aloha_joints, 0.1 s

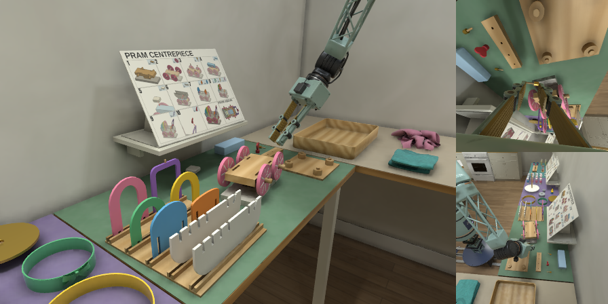R joints 34 54 95 54 52 38, 818 -267 124, 28 57 -77, -91 41 -3, 35. Torso joints 192. Base. Camera 302 731 462, 57 -75 -34, -80 -61 0
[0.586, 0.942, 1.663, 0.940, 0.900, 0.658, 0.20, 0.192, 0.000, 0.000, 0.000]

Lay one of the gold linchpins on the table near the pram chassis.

[0.569, 0.925, 1.685, 0.782, 1.005, 0.582, 0.15, 0.192, 0.000, 0.000, 0.000]
